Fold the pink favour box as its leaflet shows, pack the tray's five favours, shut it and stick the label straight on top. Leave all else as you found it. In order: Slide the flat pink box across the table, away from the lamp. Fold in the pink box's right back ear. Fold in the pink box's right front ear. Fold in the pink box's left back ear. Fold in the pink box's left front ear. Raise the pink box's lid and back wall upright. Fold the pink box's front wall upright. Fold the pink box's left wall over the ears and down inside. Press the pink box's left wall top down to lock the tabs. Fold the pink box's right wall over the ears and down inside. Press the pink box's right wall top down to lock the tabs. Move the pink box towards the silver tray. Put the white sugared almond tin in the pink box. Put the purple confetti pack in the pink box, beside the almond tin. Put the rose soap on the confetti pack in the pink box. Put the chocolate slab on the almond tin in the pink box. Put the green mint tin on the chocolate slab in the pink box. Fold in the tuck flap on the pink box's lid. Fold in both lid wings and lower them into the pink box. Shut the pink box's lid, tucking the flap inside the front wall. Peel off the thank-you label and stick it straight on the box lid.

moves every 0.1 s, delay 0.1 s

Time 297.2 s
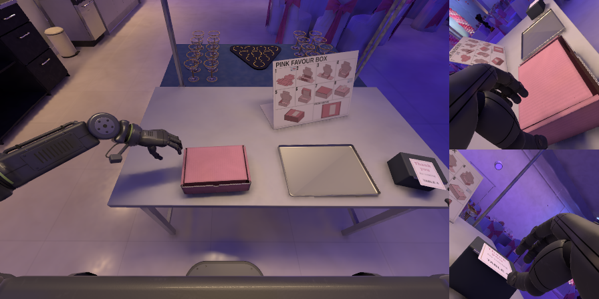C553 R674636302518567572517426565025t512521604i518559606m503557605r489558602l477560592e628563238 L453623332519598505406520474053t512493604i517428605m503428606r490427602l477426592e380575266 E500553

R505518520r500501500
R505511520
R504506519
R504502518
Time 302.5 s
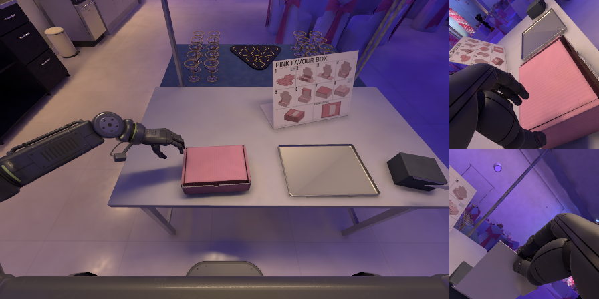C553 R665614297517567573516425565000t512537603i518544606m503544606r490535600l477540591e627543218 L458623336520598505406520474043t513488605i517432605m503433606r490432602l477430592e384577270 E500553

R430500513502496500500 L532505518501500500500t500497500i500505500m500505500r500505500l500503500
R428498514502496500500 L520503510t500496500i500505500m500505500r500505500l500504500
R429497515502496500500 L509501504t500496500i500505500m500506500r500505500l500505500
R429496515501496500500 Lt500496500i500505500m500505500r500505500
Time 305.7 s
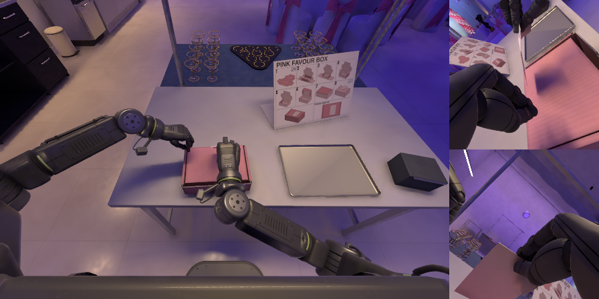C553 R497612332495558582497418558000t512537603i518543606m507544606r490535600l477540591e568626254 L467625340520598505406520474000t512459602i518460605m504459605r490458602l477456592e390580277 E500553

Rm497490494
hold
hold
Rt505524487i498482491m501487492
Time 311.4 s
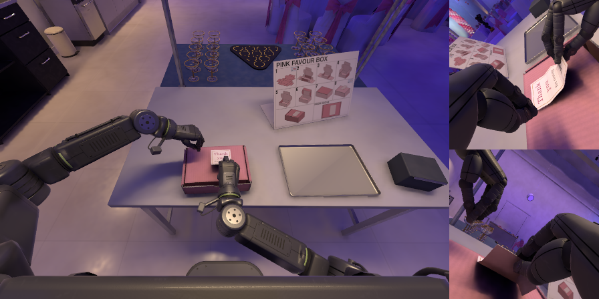C553 R497631328487564575510425566000t512536603i518543606m504544605r490535600l477540591e568628245 L479629343520598505406520474000t512459602i518460605m504459605r490458602l477456592e398584284 E500553

L538511508e528508518
L533513505
L526516503
L521517501
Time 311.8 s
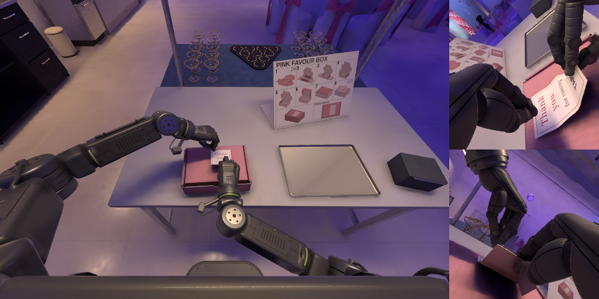C553 R497631328487564575510425566000t512536603i518543606m504544605r490535600l477540591e568628245 L491633346521598505406521474000t512459602i518460605m504459605r490458602l477456592e407587289 E500553

L515516500
L510514499
Rt509526485 L506512498
L503511498
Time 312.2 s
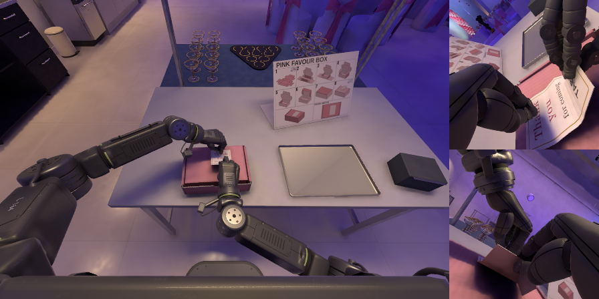C553 R497632328487564575510425566000t512536603i518543606m504544605r490535600l477540591e568628245 L495638346521598506406521474000t512459602i518460605m504459605r490458602l477456592e411590290 E500553

L501507499
hold
L500504499
hold
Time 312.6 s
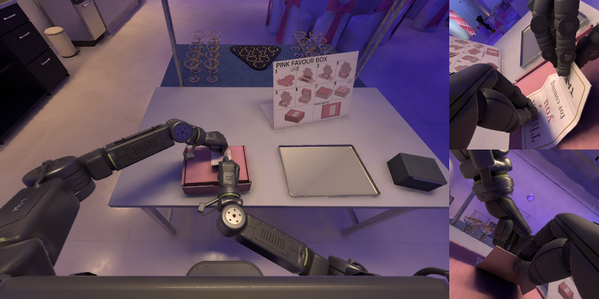C553 R497632328487564575510425566000t512536603i518542606m504544605r490535600l477540591e568628246 L496640347521598506406522474000t512459602i518460605m504459604r490458602l477456592e411590290 E500553

hold
Rt505514494i499491497m500493497
Rt499500500i500501500m500499500
Rt500499500m500501500r500501500l500501500
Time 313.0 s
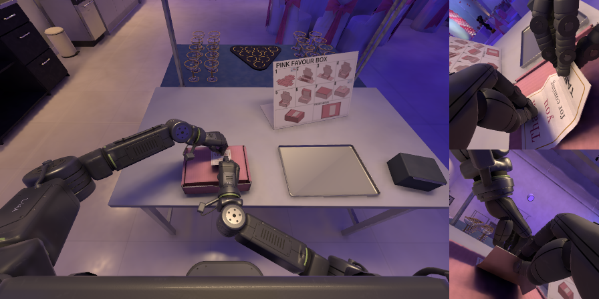C553 R497632328487564575510425566000t512536603i518543606m504545606r490535600l477540591e568628246 L496640347521598506406522474000t512459602i518460605m504459604r490458602l477456592e411590290 E500553

Rt500498500i500501500m500502499r500502500l500502500
Rt501498499i500502500m500502499r500503500l500503500
Rt501498500i500503500m500503500r499504500l500504500
Rt501490501i500513501m500508500r499510501l498512501
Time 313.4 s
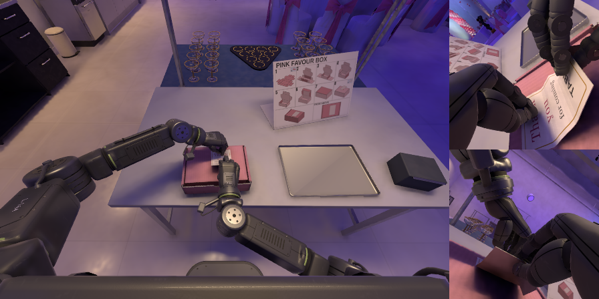C553 R497632328487564575510425566000t512534603i518545606m504547605r490537600l478542591e568628246 L496640347521598506406522474000t512459602i518460605m504459604r490458602l477456592e411590290 E500553

Rt501486501i500512500m500508500r499514502l499512501
Rt501485501i500508500r500511501l500509500
Rt502489500i500502499m499503500r501509501l500506500
Rt503493500r501506501l500504500
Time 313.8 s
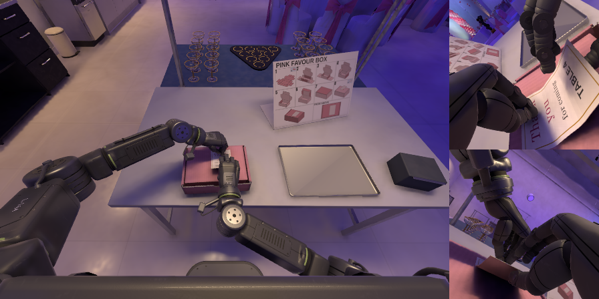C553 R497632328487564575510425566023t511520604i518556606m504555605r489551601l477554592e568628246 L496640347521598506406522474000t512459602i518460605m504459604r490458602l477456592e411590290 E500553

Rl500503500
Rt504499500
Rt504501500
Rt504502500
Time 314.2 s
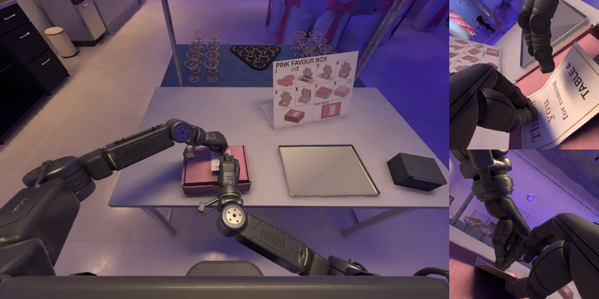C553 R497632328487564575510425566027t511516604i518556605m503556605r490556602l477558592e568628246 L496640347521598506406522474000t512459602i518460605m504459604r490458602l477456592e411590290 E500553

Rt501504501
Rt499506501
Rt498505500
hold
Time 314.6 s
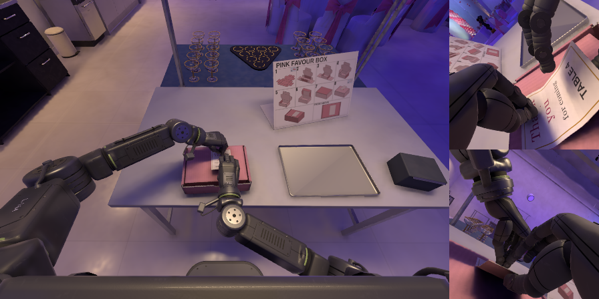C553 R497632328487564575510425566023t514520605i518556605m503556605r490556602l477558592e568628246 L496640347521598506406522474000t512459602i518460605m504459604r490458602l477456592e411590290 E500553

hold
hold
R500499499
R501499496
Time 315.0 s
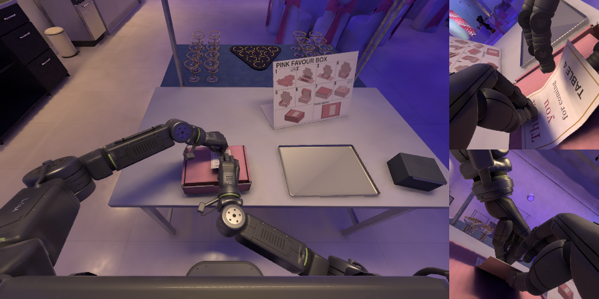C553 R497631328487564575510425566021t513522604i518556605m503556605r490556602l477558592e568628246 L496640347521598506406522474000t512459602i518460605m504459604r490458602l477456592e411590290 E500553

R501498493
R501496490
R502495486
R502493481e507500492
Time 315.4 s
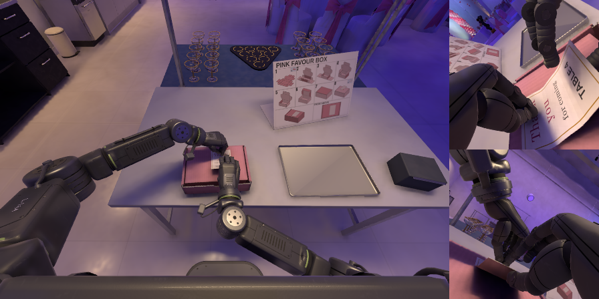C553 R497631326487564575510425566021t513522604i518556605m503556605r490556602l477558592e569628245 L496640347521598506406522474000t512459602i518460605m504459604r490458602l477456592e411590290 E500553

R504491477
R512487478501499500500
R522484481
R537484487500495500500
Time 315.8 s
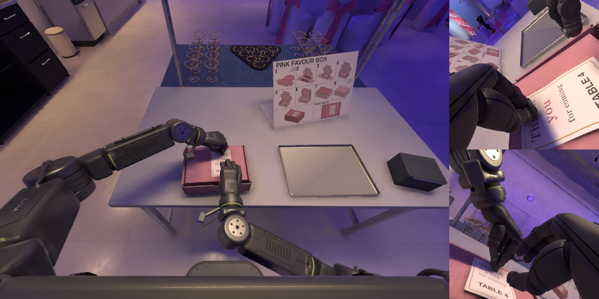C553 R499628320486564575509425566021t513522604i518556605m503556605r490556602l477558592e572627241 L496640347521598506406522474000t512459602i518460605m504459604r490458602l477456592e411590290 E500553

R550485494500490500500
R561486501500485500500
R567486506500483500500
R570486508501481500500
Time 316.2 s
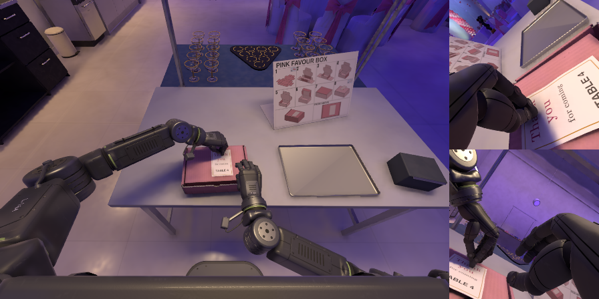C553 R513623317479564574503425566021t513522604i518556605m503556605r490556602l477558592e591620239 L496640347521598506406522474000t512459602i518460605m504459604r490458602l477456592e411590290 E500553

R570487508500481500500
R571487507500480500500
R568488506500481500500
R549492504500486499500
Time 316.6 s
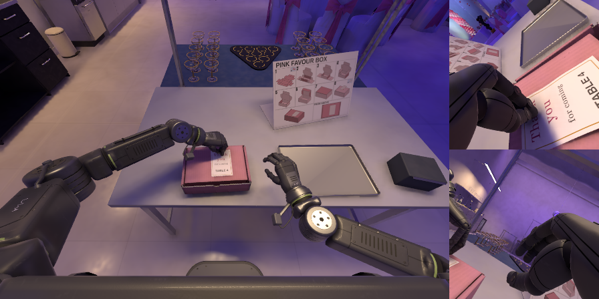C553 R538618320462563567487424564021t513522604i518556605m503556605r490556602l477558592e622585238 L496640347521598506406522474000t512459602i518460605m504459604r490458602l477456592e411590290 E500553

R527496502
R509498500499497500500
hold
R500500500
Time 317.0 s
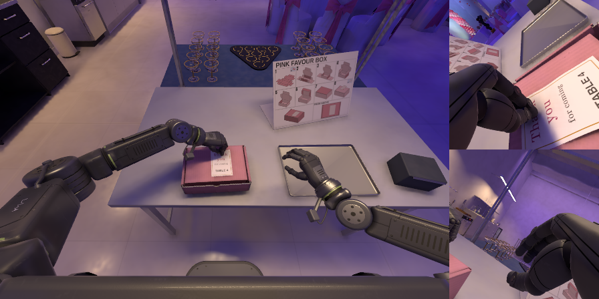C553 R548617321456564563481425563021t513522604i518556605m503556605r490556602l477558592e626575237 L496640347521598506406522474000t512459602i518460605m504459604r490458602l477456592e411590290 E500553

R500500500
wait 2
L500500499
L500497499500501501500
L500493496499503502500
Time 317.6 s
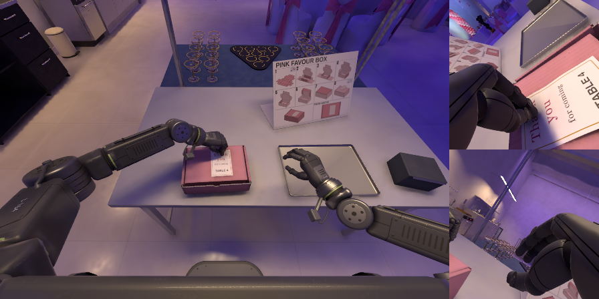C553 R548617321455564562481425563021t513522604i518556605m503556605r490556602l477558592e626575237 L496640347521598506406521474000t512459602i518460605m504459604r490458602l477456592e411590290 E500553

L500489492499505505500
L500490485499508508500m500508496
L500494479498511510500
L501498475498514512500
